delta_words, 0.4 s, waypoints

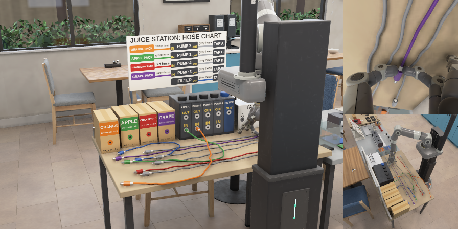R 455 701 1890, 6 99 12, -65 -5 76, 8, tips 0 -18 158, 30 111 168, 0 13 160, -30 107 171. Base. Camera 1508, -1 29 96, 100 2 0

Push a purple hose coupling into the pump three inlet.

R up 58 near 19 ccw 1 tipright 1 close 8t500517490i500486508m500473482r500500500 B500500499
